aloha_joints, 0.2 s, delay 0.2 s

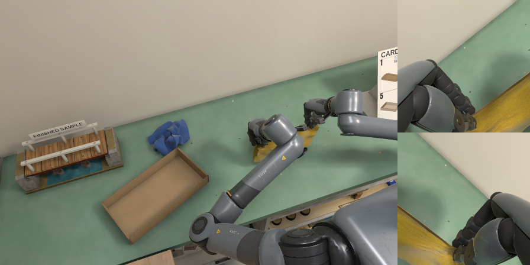R joints 33 55 -38 135 34 -93 64, 513 -139 134, 0 0 -100, 100 1 0, 0, tips 15 37 124, 24 49 125, 6 51 125, -13 47 121. L joints 39 38 -45 128 25 -100 64, 518 56 132, 1 0 -100, -100 6 -1, 0, tips 17 -35 125, 24 -51 125, 6 -50 126, -13 -47 121. Torso joints 650. Camera -50 464 1027, 60 -19 -77, -38 -92 -7
[0.684, 0.659, -0.783, 2.232, 0.444, -1.738, 1.111, 0.00, 0.017, -0.035, 0.125, 0.024, -0.051, 0.125, 0.006, -0.050, 0.126, -0.013, -0.047, 0.121, 0.569, 0.953, -0.657, 2.356, 0.594, -1.615, 1.117, 0.00, 0.015, 0.037, 0.124, 0.024, 0.049, 0.125, 0.006, 0.051, 0.125, -0.013, 0.047, 0.121, 0.650]

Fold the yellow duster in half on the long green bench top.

[0.686, 0.660, -0.765, 2.285, 0.462, -1.796, 1.120, 0.00, 0.019, -0.055, 0.118, 0.023, -0.039, 0.121, 0.006, -0.042, 0.123, -0.013, -0.047, 0.121, 0.566, 0.967, -0.626, 2.409, 0.625, -1.661, 1.130, 0.00, 0.018, 0.055, 0.118, 0.023, 0.038, 0.120, 0.006, 0.047, 0.122, -0.012, 0.047, 0.121, 0.650]
